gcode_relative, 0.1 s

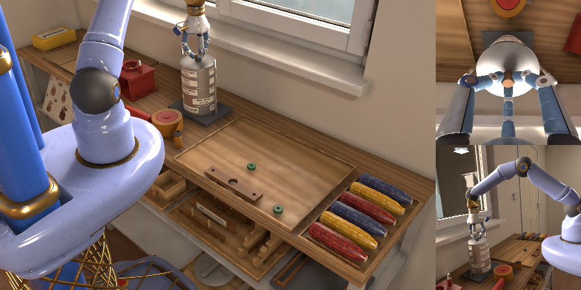R 583 193 966, 0 0 -100, 49 87 0, 17, tips 0 -17 145, 14 8 144, -14 8 145. Base. Camera -382 -800 1591, 59 55 -59, 68 -74 -2

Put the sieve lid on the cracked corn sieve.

G91 G1 X0.0 Y0.0 Z0.0 A0.0 B0.0 C0.0 S4.1
M100 (thumb) 0.0 -6.1 2.0
M100 (index) 8.1 4.0 3.0
M100 (middle) -8.1 4.1 3.1
